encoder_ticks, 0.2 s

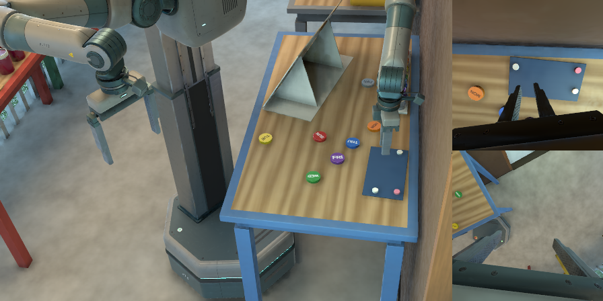R joints 6 110 0 116 111 -87 24, 411 -533 459, 0 0 -100, 0 -100 0, 128. L joints 77 32 -109 87 -101 64 -76, 619 195 61, -1 0 -100, 70 -72 -1, 30. Torso joints 880. Base. Camera 1394 -998 1356, -59 44 -67, 67 73 -11
2119,3302,2046,3367,3309,1060,2323,128,2919,2407,808,3036,897,2775,1184,30,880,0,0,2048

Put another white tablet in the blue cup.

2121,3301,2045,3368,3308,1060,2324,128,2904,2301,823,2923,918,2778,1152,30,881,0,0,2048
